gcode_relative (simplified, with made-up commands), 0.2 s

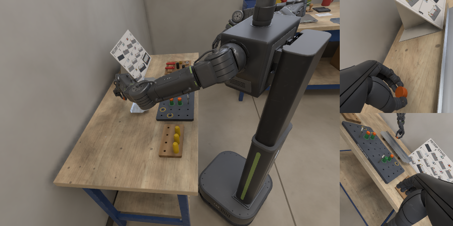R 421 -344 1036, 0 0 -100, 58 82 0, 81, tips 13 -10 103, 18 89 104, 3 90 105, -11 90 102, -24 88 86. L 669 323 915, 0 1 -100, -100 2 0, 16, tips 13 -23 104, 20 -51 106, 6 -51 105, -8 -34 50, -18 -34 45. Base. Camera -231 699 1593, 57 -46 -68, -70 -71 -11

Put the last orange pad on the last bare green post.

T2 G91 G1 X-17.2 Y-40.3 Z4.0 A0.0 B0.0 C0.0 S0.2
